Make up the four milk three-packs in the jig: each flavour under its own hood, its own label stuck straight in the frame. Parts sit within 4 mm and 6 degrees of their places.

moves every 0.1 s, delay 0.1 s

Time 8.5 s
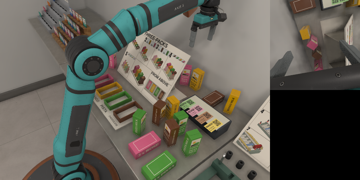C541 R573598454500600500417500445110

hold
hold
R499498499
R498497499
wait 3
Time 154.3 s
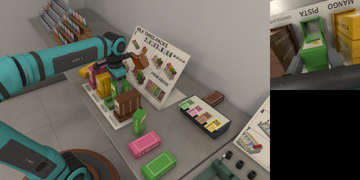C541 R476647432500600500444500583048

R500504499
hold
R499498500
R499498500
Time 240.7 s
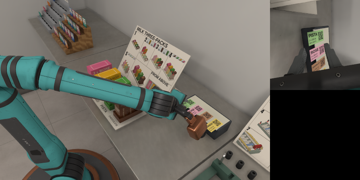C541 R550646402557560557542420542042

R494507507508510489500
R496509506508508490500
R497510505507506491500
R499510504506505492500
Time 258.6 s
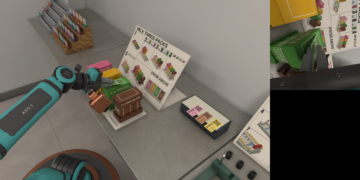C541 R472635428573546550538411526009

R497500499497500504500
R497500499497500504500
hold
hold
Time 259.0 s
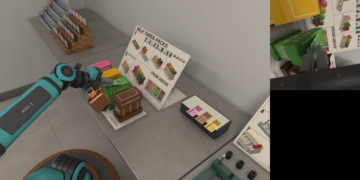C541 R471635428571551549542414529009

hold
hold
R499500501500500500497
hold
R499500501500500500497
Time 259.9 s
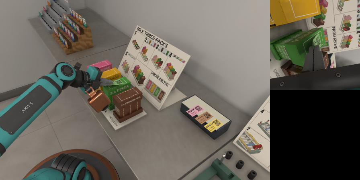C541 R471635428571551549542414529000

R503499503
R505498504
R505498504
R505499503498500502500
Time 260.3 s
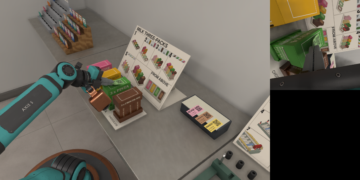C541 R472634428570551549542414529000

R503500503496500505500
R502501502495500507500
R500501502495500508500
R500501501494500508500
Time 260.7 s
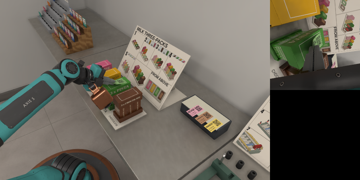C541 R473634429568557547547418533000

R500502501494500508500
R500502502494500508500
R500501502495500508500
R499501502495500508500
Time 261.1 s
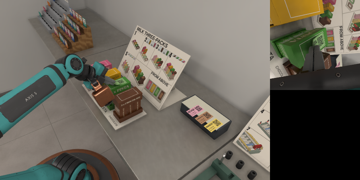C541 R473635429562566543554425538000

R500501501495500507500
R500500501496500506500
R500501500496500505500
R500501500497500505500
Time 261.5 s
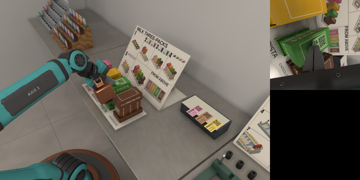C541 R473635429556573539560432542000

R500501500497500504500
R500500501498500503500
hold
hold
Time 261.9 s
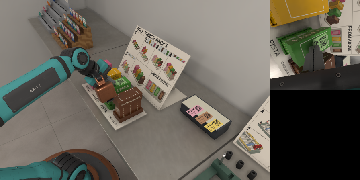C541 R473636429553577537563436544000

hold
R499499500500500500514
R499499500500500500508
hold
R500500501
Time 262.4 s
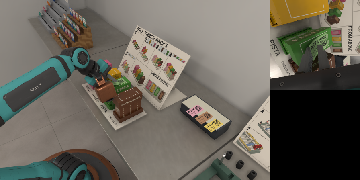C541 R473636429553577537563436544013

hold
hold
hold
hold
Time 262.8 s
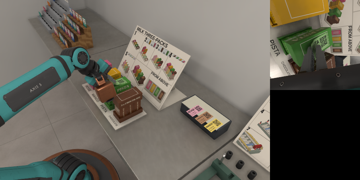C541 R473636429553577537563436544007

R498500499499500501500
R497500499498500503500
R496499498497500505500
R496499498496500505500
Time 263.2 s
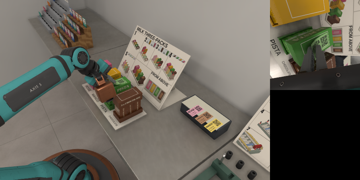C541 R473636429552578536564437544007

R496499497496500505500
R496499497497500505500
R497499498
R498500500499500502500
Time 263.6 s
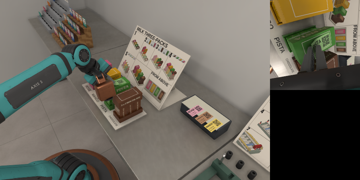C541 R472636428547582533567443547007

R499500500
hold
hold
hold
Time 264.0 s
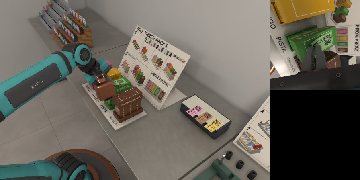C541 R471636428546583532568444547007

hold
R498499500499500500500
R496499499499500501500
R494499497498500502500
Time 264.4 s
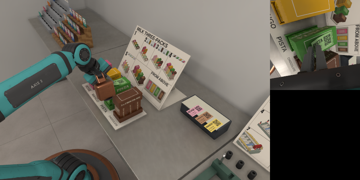C541 R471636428546583532568444547007

R494499496
R494497496499500502500
R495496497499500501500
R496494498
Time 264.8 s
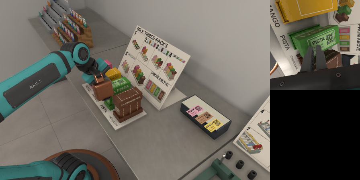C541 R469635426544585530569447548007

R497494499
hold
hold
hold
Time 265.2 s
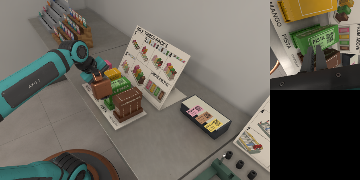C541 R468634426544585530570447548007

hold
R503499503
R508499506
R513499509
R517500512
R519500513
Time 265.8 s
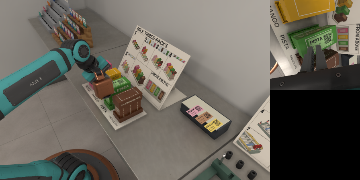C541 R470633427544585530570447548007

R521500514
R521499514
R520498514
R519499513
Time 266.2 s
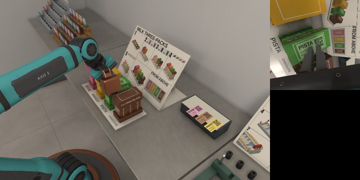C541 R477633431543585530570447549007

R517501512
R514503509
R511505508
R508506505
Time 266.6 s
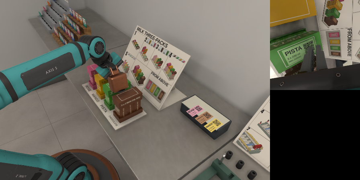C541 R483634436543585530570447549007

R505507504
hold
hold
R500500500
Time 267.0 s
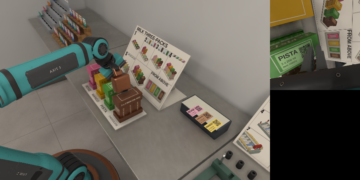C541 R485636437544585530570447549007

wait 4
R499499499
hold
hold
hold
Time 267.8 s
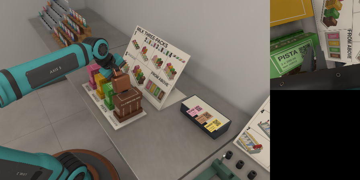C541 R485636437544585530570447549007

hold
R500500500
R500502500
R500503500
R499504500
R499504500
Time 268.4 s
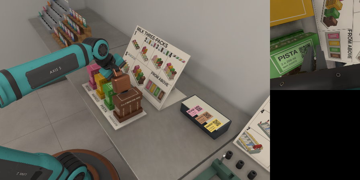C541 R485637437544585530570447548006

hold
R500503500
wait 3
R499497500
R498496499
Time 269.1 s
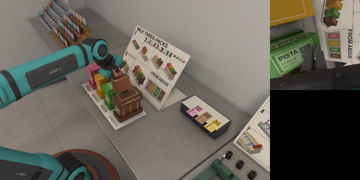C541 R485637437544585530569447548006

R494495496
R490496493
R487498491
R486500492
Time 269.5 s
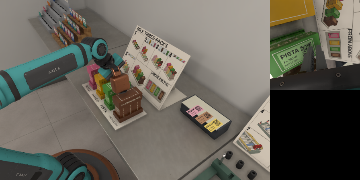C541 R484636436544585530570447548007

R490502494
R494502497
hold
R499500500
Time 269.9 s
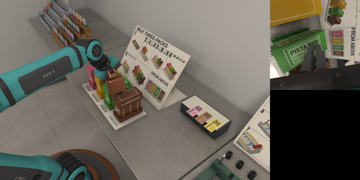C541 R480636434544585530570447548007

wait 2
R499500500
R500502500
R500503500
R500504500
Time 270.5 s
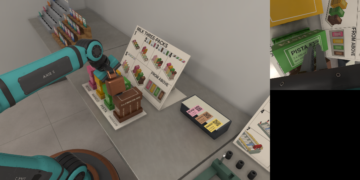C541 R480636433544585530570447548007

R500505500
hold
R500503500
hold
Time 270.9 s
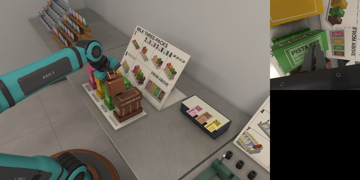C541 R480637433544585530569447548006

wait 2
R499498500
R498496499
R494495497
R490496494
R487498491
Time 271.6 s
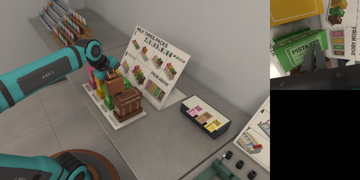C541 R479636433544585530570447548007

R487500490
R490502493
R494503497
hold
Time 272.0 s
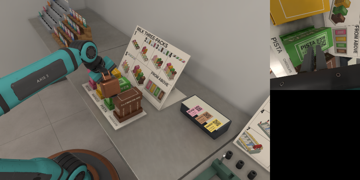C541 R475636430544585530570447548007

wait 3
R499501500
R499502500
R499503500
R500504500
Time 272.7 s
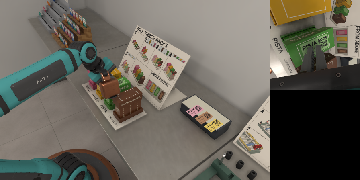C541 R475637430544585530570447548006

hold
hold
R500503501
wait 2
R500493500
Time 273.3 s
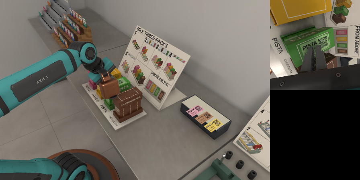C541 R475637430544585530569447548006

R501487499
R508480495501500499500
R514480492502500498500
R513485492
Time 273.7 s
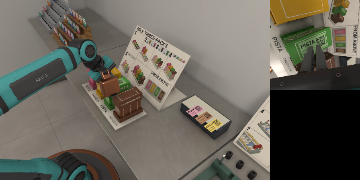C541 R476633429544585530569447548007

hold
hold
hold
hold
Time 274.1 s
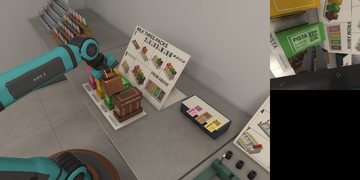C541 R479630427545583532569445548007

hold
R515497492502500497521
R530495484503500495500
R541494477504501493500
R543494475505501492500
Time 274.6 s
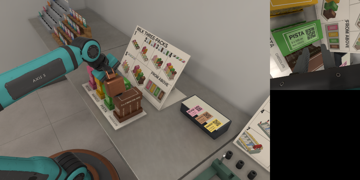C541 R483629425547582533567443547028

R544494474505501492500
R545494474505501492500
R547496474505501491500
R550501473505501491500
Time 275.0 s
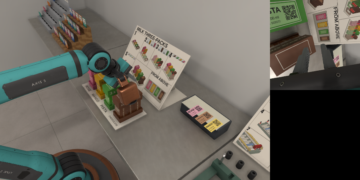C541 R497627417553576538562435543028

R552508473506501490500
R552514474506501490500
R551519476506501490500
R550520477506502490500
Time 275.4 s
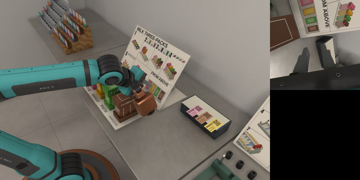C541 R514629409560567543555426538028

R550521477506502490500
R550521476506502490500
R548521477506501490500
R545520479506501491500
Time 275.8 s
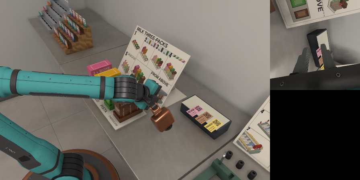C541 R530636402568557547547418532028

R541520484506501491500
R537520488505501491500
R532521493505501491500
R527521496505500492500
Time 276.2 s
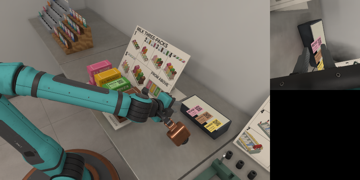C541 R545643396573547550539412526028

R523518498505500493500
R519516499504500494500
R515512501503501495500
R512507504
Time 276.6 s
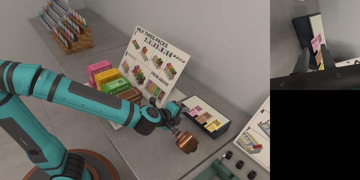C541 R554650395576538552531407521028

R510503505
R509501506
R508500505
R508500505
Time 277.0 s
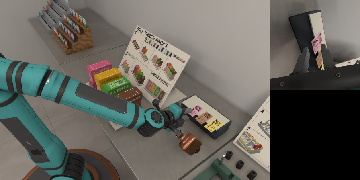C541 R558652397578535552529406520028

R507500504
R505500504
R504500503
R504500503
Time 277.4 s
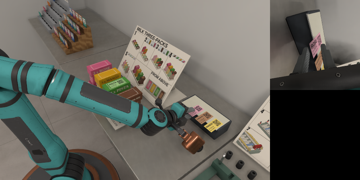C541 R561653398578535552529406520028

hold
R502500501
hold
hold
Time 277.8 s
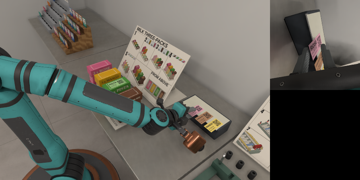C541 R562653399578535552529406520028

R499498500500500500494
hold
R499498500500500500494
hold
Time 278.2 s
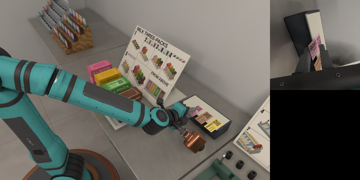C541 R562653399578535552529406520015

R499499500500500499495
hold
R499499500500500500497
hold
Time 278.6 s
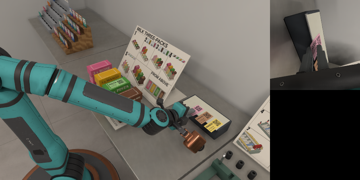C541 R562653399578534552528406520004

R499499500500500500497
hold
hold
hold
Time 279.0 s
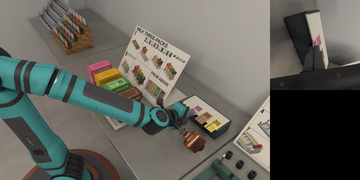C541 R562653399578535552528406520000

R500497500500500501500
R500495500499500503500
R501493501498500504500
R501491502497499505500
R502488503496499505500
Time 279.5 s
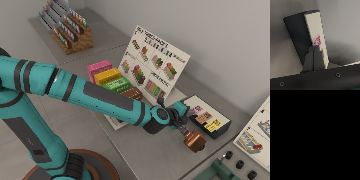C541 R562653399577537552531407521000

R503487503496500505500
R504488503496500506500
R504488503496500507500
R504487502495500507500
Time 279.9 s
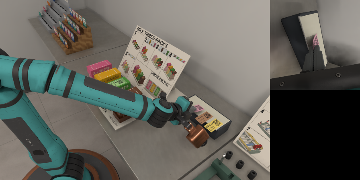C541 R563649400574544550537410525000

R503486502495500507500
R502485502495500507500
R502486503495500508500
R502486503495500507500
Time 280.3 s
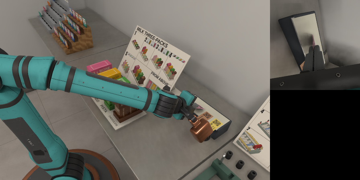C541 R565645401570553547544415530000

R503486502495500506500
R502486501497500504500
R502486500
R501490500
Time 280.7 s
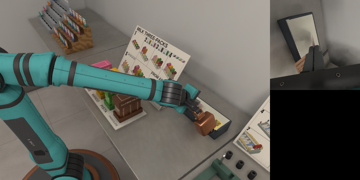C541 R566641402566561544550421534000

hold
R499497500500500500500
hold
hold
R499499500
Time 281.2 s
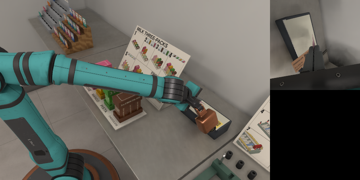C541 R566638402565562544551421535000

R499495500
R499488500
R495479501
R488473501
R477472503499500501500
